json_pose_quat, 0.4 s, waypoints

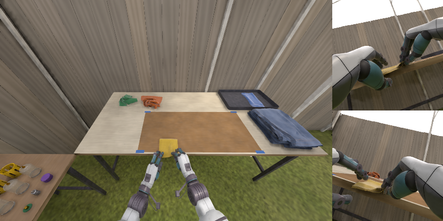R 479 -60 821, 73 37 -57, 62 0 79, 0, tips 19 52 153, 35 62 155, 5 67 155. L 440 36 782, 74 -40 -54, -58 0 -81, 53, tips 22 -49 153, 30 -122 155, 6 -123 155. Base. Head 0 42. Camera 117 0 1551, 74 0 -67, 0 -100 0
{"right": {"position": [0.479, -0.060, 0.821], "rotation": [0.183, 0.565, 0.683, 0.425], "gripper": 0.000, "thumb": [0.019, 0.052, 0.153], "index": [0.035, 0.062, 0.155], "middle": [0.005, 0.067, 0.155]}, "left": {"position": [0.440, 0.036, 0.782], "rotation": [0.185, -0.549, 0.683, -0.445], "gripper": 0.053, "thumb": [0.022, -0.049, 0.153], "index": [0.030, -0.122, 0.155], "middle": [0.006, -0.123, 0.155]}, "base": [0.000, 0.000, 0.000], "head": [-0.001, 0.732]}

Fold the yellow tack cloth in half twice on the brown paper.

{"right": {"position": [0.480, -0.060, 0.821], "thumb": [0.025, 0.079, 0.142], "index": [0.029, 0.046, 0.148], "middle": [0.006, 0.056, 0.150]}, "left": {"position": [0.460, 0.034, 0.784], "rotation": [0.185, -0.549, 0.683, -0.444], "index": [0.030, -0.121, 0.155]}, "head": [-0.001, 0.731]}
